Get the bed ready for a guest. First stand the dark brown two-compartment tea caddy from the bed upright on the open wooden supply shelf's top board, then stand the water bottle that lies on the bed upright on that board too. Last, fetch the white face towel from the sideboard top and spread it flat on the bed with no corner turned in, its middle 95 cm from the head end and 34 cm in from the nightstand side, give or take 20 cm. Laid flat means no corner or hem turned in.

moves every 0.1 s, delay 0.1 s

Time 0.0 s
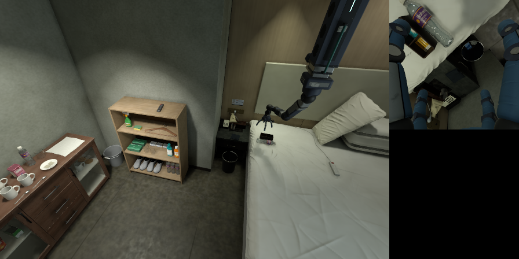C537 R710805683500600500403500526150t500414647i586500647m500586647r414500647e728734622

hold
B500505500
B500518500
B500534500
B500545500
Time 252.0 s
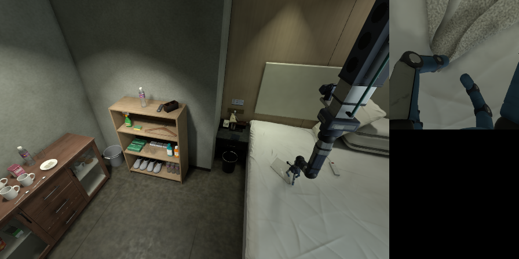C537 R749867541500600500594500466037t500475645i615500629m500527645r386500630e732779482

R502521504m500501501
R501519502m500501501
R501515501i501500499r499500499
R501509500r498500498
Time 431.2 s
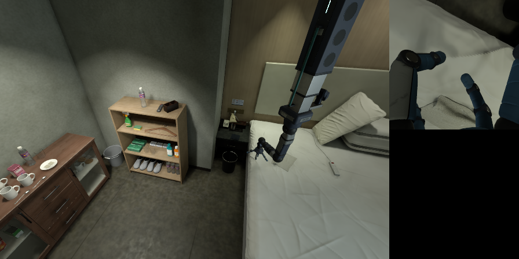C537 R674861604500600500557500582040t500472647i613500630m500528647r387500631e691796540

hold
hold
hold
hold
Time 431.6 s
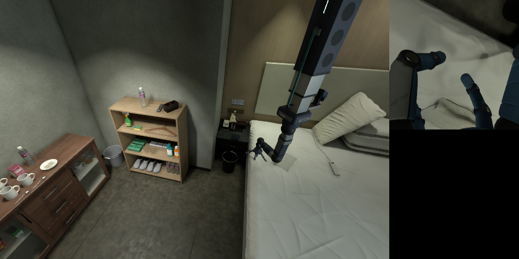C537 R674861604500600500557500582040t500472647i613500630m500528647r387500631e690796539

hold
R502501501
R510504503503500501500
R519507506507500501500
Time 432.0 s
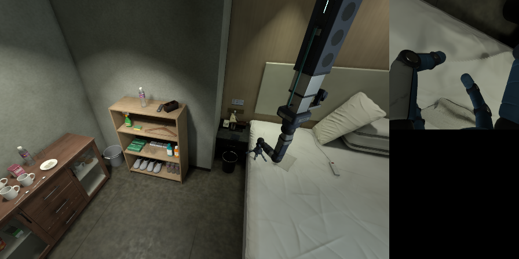C537 R675862605499600502557499582040t500472647i613500630m500528647r387500631e690796538

R525509505508500501500
R527509505509500500500
R529508504510500499500
R535508502511500497500
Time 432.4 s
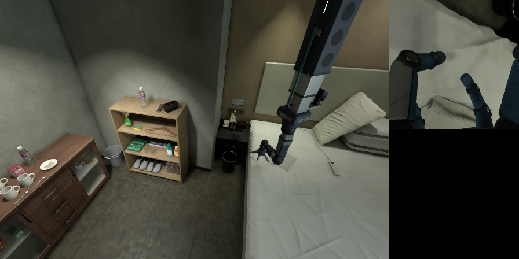C537 R686865607499599515557488581040t500472647i613500630m500528647r387500631e691796532

R541508501513501496500
R544507497514501494500
R544504492514501492500
R543502488513501490500
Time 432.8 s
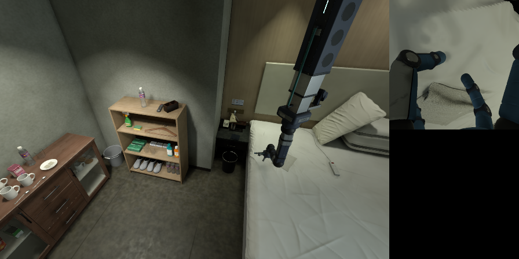C537 R705868607507594534556469577040t500472647i613500630m500528647r387500631e686794522

R542500485512502488500
R541497482511503486500
R538494479510503485500
R531494479507503486500
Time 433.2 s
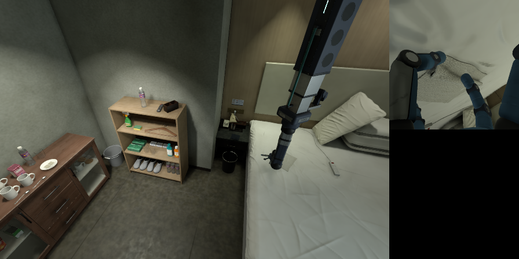C537 R723867599525584548550447568040t500472647i613500630m500528647r387500631e676791514

R523494481504502488500
R514496489502502492500
R505499496501501497500
hold
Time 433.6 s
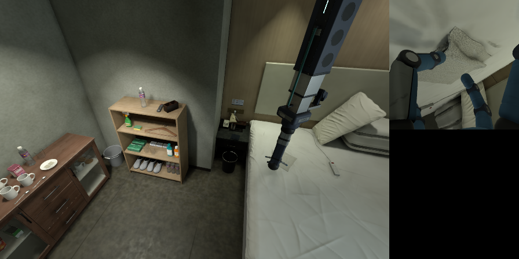C537 R729865594535579550545439565040t500472647i613500630m500528647r387500631e672790512

hold
R502504500
R504509501
R504511503500500499500
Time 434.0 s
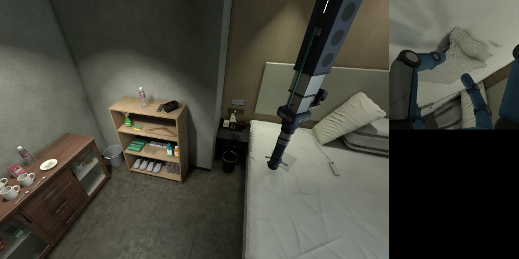C537 R730867595535579550545439565040t500472647i613500630m500528647r387500631e671790514

R504511502
R504510501
R504509502500501500500
R503506501
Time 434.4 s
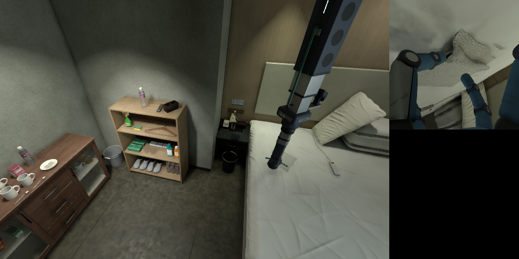C537 R732872595536579550545438565040t500472647i613500630m500528647r387500631e673791517

hold
hold
hold
R501502502497500501500
R502504503495500503500
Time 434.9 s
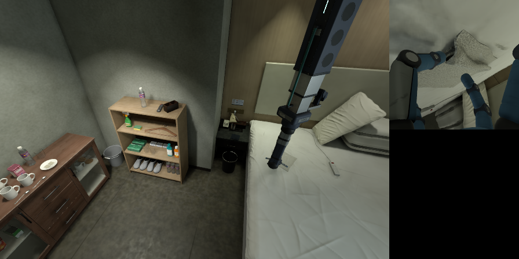C537 R732872595536579549545439565040t500472647i613500630m500528647r387500631e674792517

R503504505495500504500
R502504504494500505500
R502504505492500505500
R503503506492500506500t500497501
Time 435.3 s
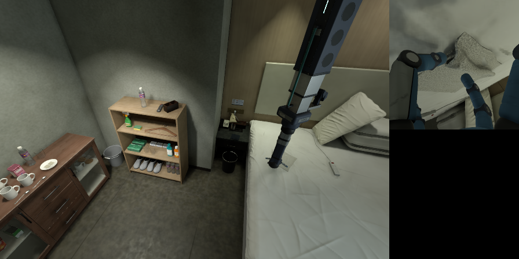C537 R733874597531585542549448570038t500474646i613500630m500528647r387500631e678794522

R502503506492500506500
R502502505491500506500t500495502
R502501505491500506500
R502500505493500506500t500495502
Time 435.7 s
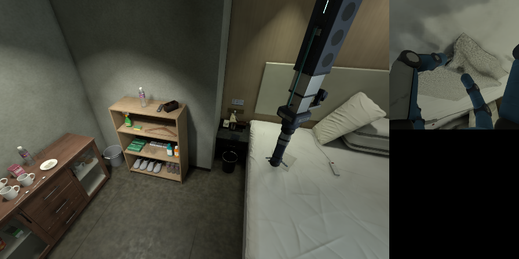C537 R734875599523592531553462576038t500474646i613500630m500528647r387500631e683795529

R501500504498500503500
R502500504502500499500t500497501
R502501503505500496500
R502501504507500495500
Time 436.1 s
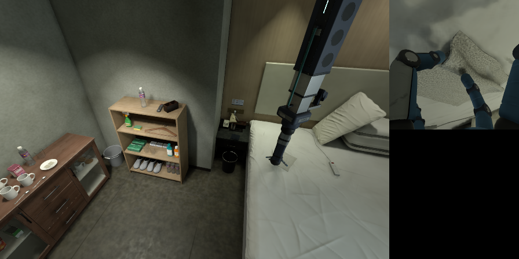C537 R734874601521593529553465577041t500471647i613500630m500528647r387500631e684795530

R501501501509500494500
R501500501510500493500
R499499499509500493500
R500499500509500493500
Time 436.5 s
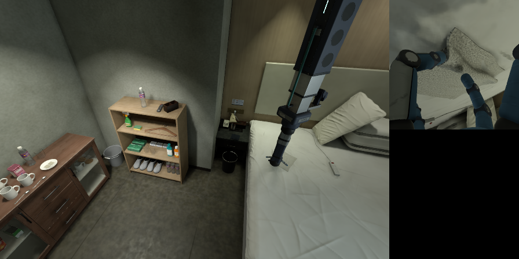C537 R735874601528587540550451572040t500472647i613500630m500528647r387500631e681794525

R500499500510500493500
R500499500510500494500
R500498500510500494500
R500498500510500493500t500499500
